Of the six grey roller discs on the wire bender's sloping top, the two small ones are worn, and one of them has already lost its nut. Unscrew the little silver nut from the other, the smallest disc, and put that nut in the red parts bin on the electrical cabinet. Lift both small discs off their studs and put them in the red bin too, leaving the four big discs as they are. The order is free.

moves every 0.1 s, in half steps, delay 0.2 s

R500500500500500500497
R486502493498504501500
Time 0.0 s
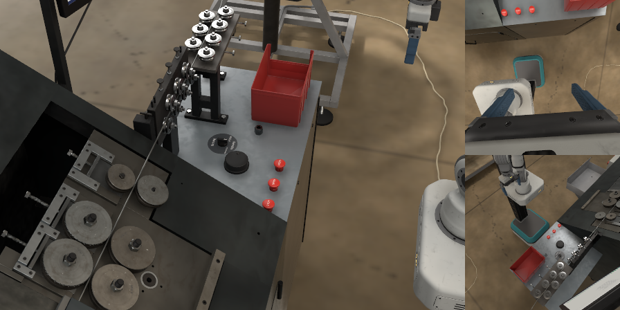C544 R604737584501600500524500597110e648672502

R465504484497508503490
R437508474498514505500
R414510465497520508494
R400512458496524510500
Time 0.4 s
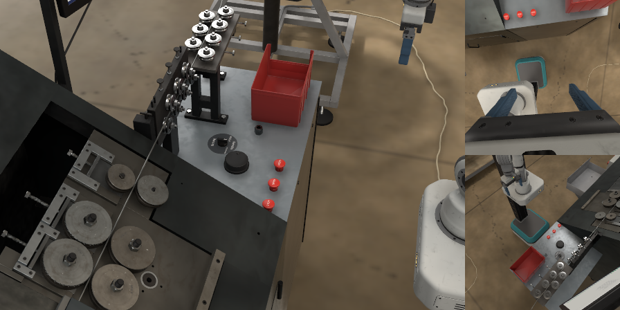C544 R595738580498600499532502595096e649672504

R395514457494526511493
R395514457494526511500
R395512457494526511494
R394512456495526513500
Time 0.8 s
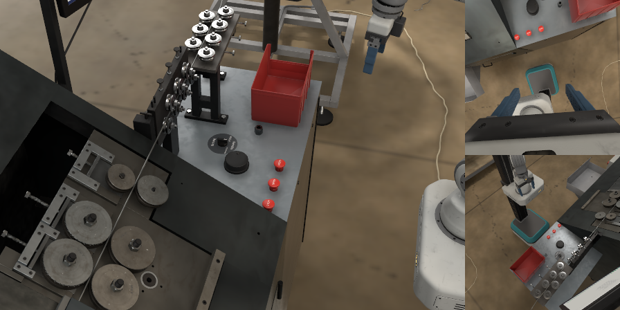C544 R576741572492600497546507588087e648672510

R394512456495526513494
R393512458494526511500
R393512458492526512493
R393514458493526514500
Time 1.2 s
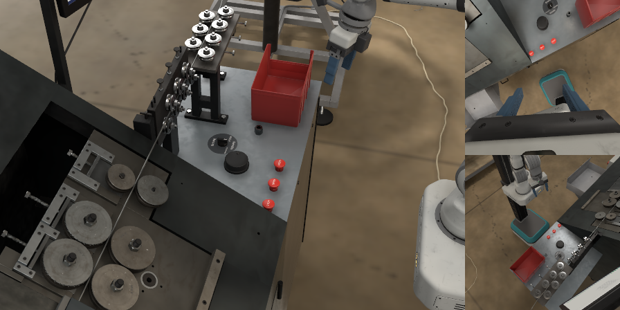C544 R554743563484599496561513578075e641671516

R395512457495526513494
R395512457494526511500
R393512458494526511494
R392512459495526513500
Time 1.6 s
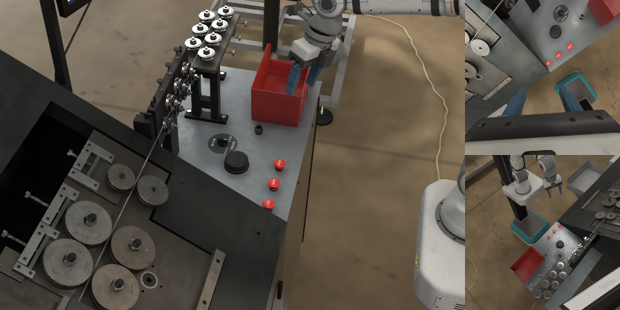C544 R532746554475597496574521564062e631672520

R393512458495524513493
R394512460494524511500
R394512460494526511494
R394514460496526510500
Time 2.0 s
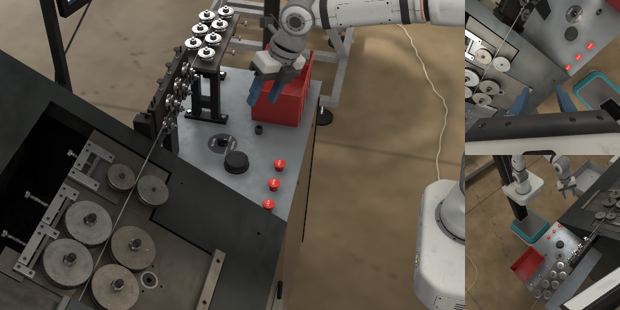C544 R507749544467594498583530547045e617674522

R395512457497526512494
R394512460495526513500
R394512460494526511493
R394512460494526511500
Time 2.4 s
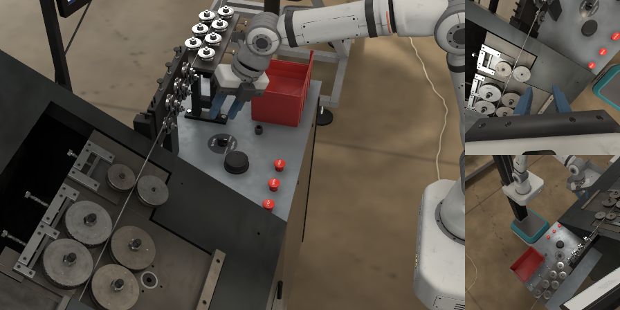C544 R488751536460592502587537532037e602679522

R394512460497526512495
R397516461497526512500
R396522466494526511497
R402538474493524509500
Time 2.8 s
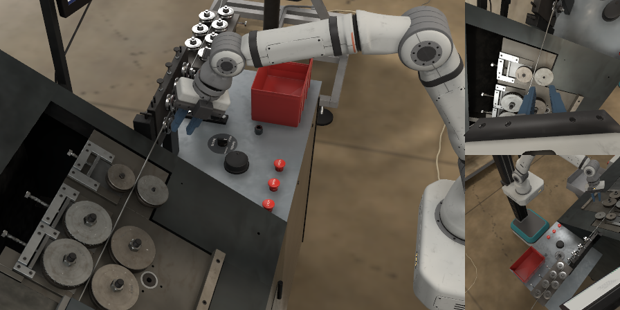C544 R466754528454589507589544514025e585688519

R411556485491524508500
R432560494492520508500
R455550502493514505500
R478530505497508503500
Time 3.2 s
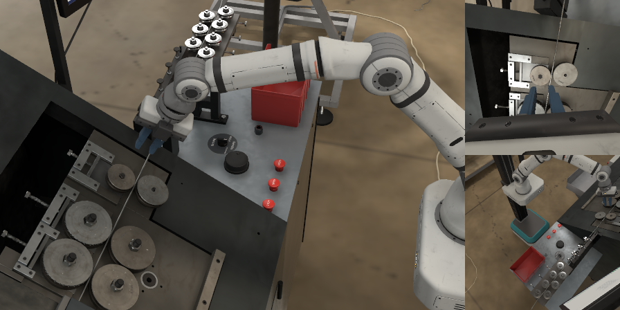C544 R448765524451587509587549496022e569701517

R491512504
hold
hold
R501502502498502501500
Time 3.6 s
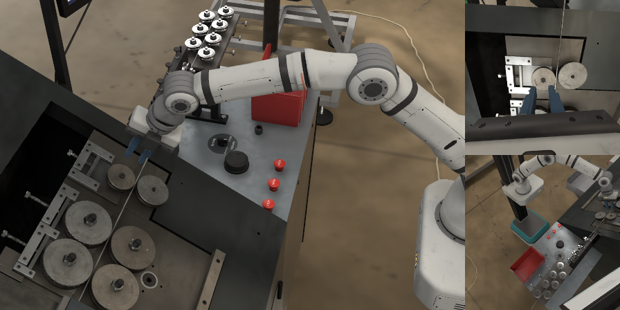C544 R445769524450586510586550492022e566704517

R496508502492516501500
R492514501482532503500
R487524499472550505500
R483530501466564508503
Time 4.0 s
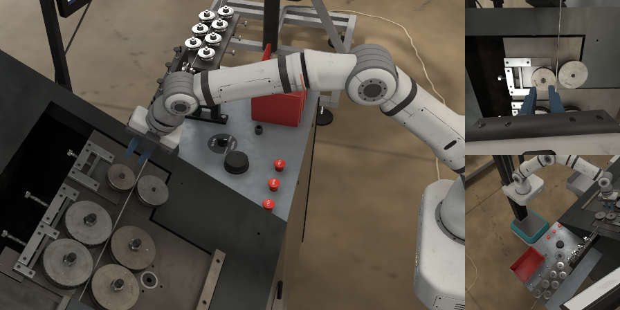C544 R444770524451586510584550480022e565705517

R482534499463570509500
R480534500463572509495
R481532501465568508500
R483532501468560507500
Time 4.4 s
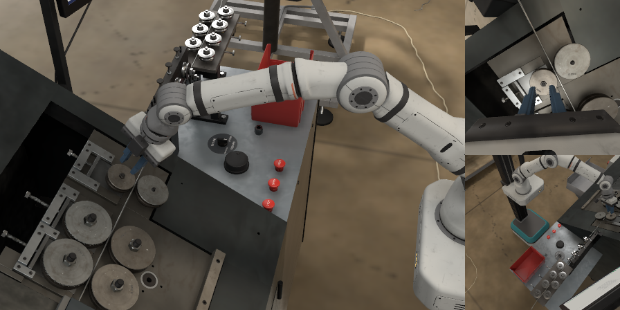C544 R440777524451586512559543431025e561711517

R483532501478538505500
R486526502491518504500
R492514501
R498504501500502500487
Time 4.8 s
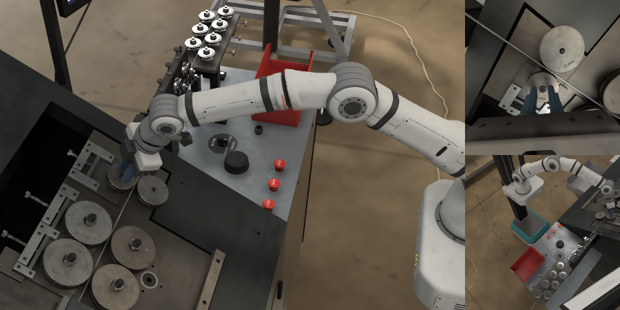C544 R436784525451586513532532411020e557716517

hold
hold
hold
hold
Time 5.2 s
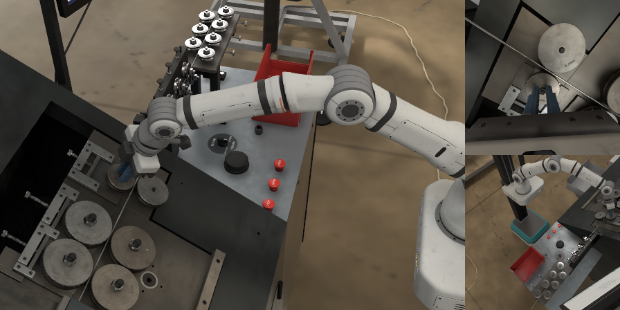C544 R437784524451586513532532411012e557717516

R500502500500500500504
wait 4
R500502500510480498500
R500502500524458494500
R500502500539432490500
R500502500550412485500
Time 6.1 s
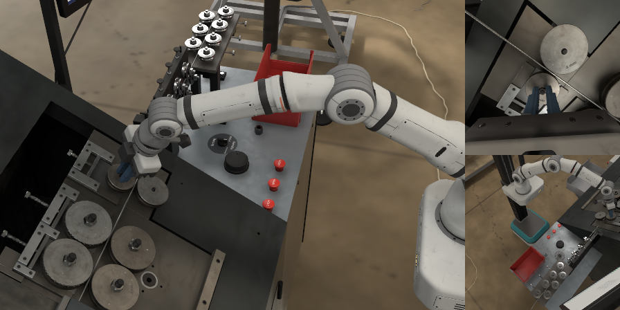C544 R437784524451586513545538419012e557716517

R500502500557402485500
R500502500557402485500
R500502500557402485500
R500502500557402485500
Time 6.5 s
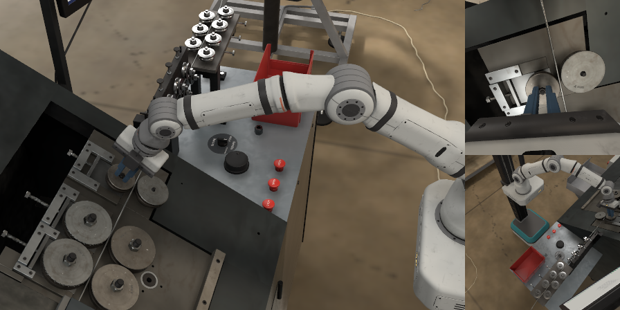C544 R437784524451586513586550492012e557716516

R500502500557400485500
R500502500557400485500
R500502500557402485500
R500500500557402485500
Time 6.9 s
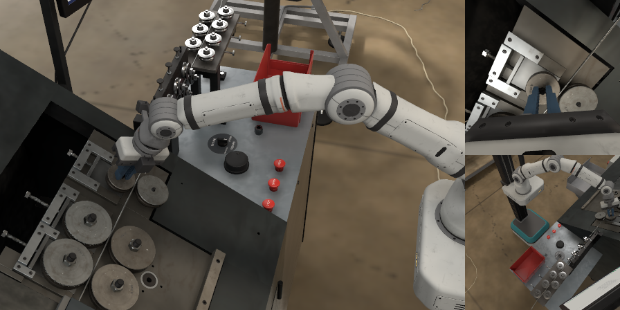C544 R437784524451586513573533560012e557716516

R500502500557402485500
R500502500557402485500
R500502500557402485500
R500502500557402485500
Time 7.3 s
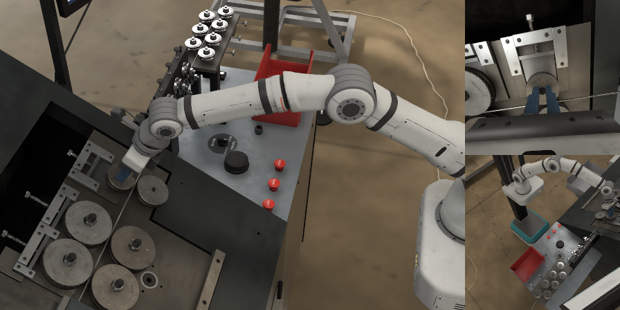C544 R437784524451586513514493599012e557716516

R500502500557402485500
R500502500557400485500
R500502500557400485500
R500502500557402485500
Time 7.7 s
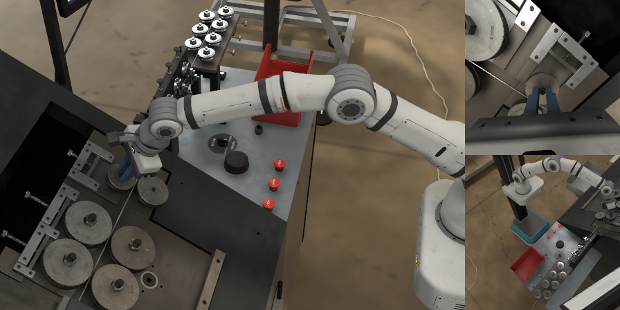C544 R437784524451586513445458573012e557716517

R500500500557402485500
R500500500557402485500
R500500500557402485500
R500500500557400485500
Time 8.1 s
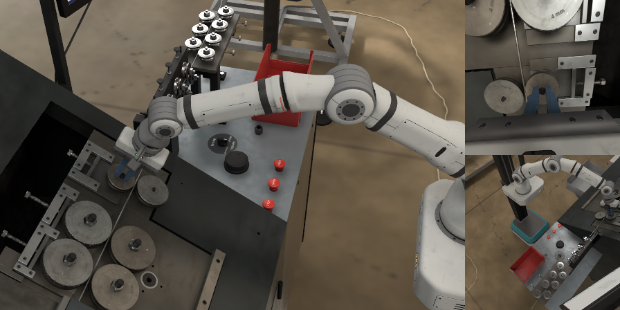C544 R437784524451586513413451499012e557716517

R500502500555400486500
R500502500555402487500
R500502500557402487500
R500502500555404486500
